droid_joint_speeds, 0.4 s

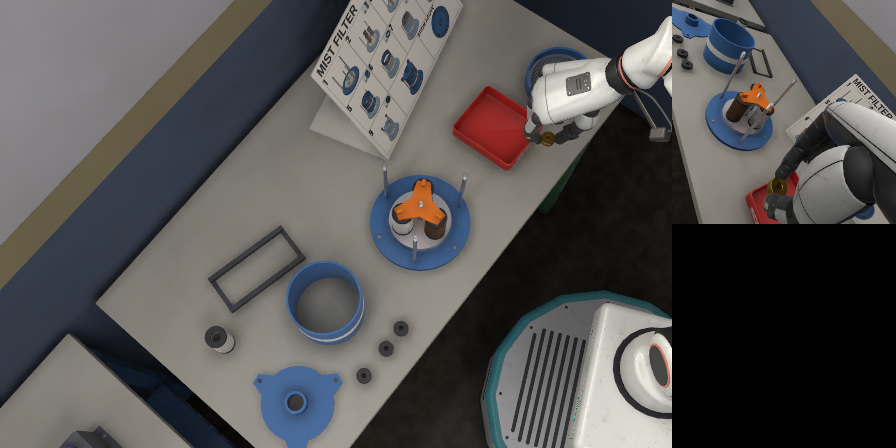R joints 64 -3 109 16 83 -117, 376 -329 1067, 2 -1 -100, 96 27 2, 8, tips 22 46 176, 23 86 178, 9 63 89, -15 60 79, -31 59 72. Torso joints 461. Camera 474 298 2308, 18 -27 -95, -95 -29 -9

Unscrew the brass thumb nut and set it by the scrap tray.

[-0.01, 0.02, 0.31, 0.27, -0.48, 0.11, 1.00, 0.000, 0.000, 0.000, 0.000, 0.000, 0.000, 0.000, 0.000, 0.000, 0.000, 0.000, 0.000, 0.000, 0.000, 0.000, 0.000]
